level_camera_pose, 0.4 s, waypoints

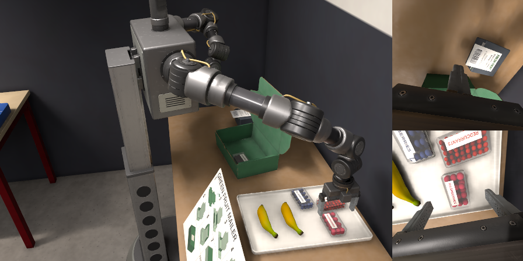R 458 967 907, 0 100 0, 99 0 14, 110. L 84 883 1610, 20 98 6, 94 -20 27, 0. Base. Camera 1835, -3 55 84, 100 5 0
R615742477500600500599500514110 L521721653520598506594480527000 B500500500

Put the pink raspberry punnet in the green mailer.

R614757477500600500599500514076
